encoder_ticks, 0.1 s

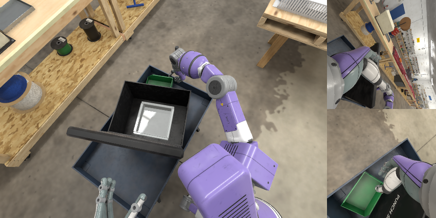R joints -29 136 17 49 -38 71 -38, 591 -510 870, 54 19 -82, -77 -28 -57, 34, tips 15 22 124, 23 71 126, 6 71 125, -10 40 66. L joints 137 46 -26 123 -91 90 -26, 384 75 1357, 28 -96 1, -87 -25 43, 96, tips 15 12 123, 21 -106 124, 4 -106 125, -13 -107 122. Torso joints 323. Camera 303 -18 1762, 24 -29 -93, -85 -52 -6
1718,3601,2237,2610,1614,2851,1620,34,15,22,124,23,71,126,6,71,125,-10,40,66,3604,2569,1754,3446,1009,3069,1753,96,15,12,123,21,-106,124,4,-106,125,-13,-107,122,323

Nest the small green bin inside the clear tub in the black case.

1687,3612,2247,2583,1625,2858,1614,32,15,23,125,23,70,126,6,70,125,-9,40,66,3602,2570,1754,3446,1008,3069,1752,96,15,12,123,21,-106,124,4,-106,125,-13,-107,122,323
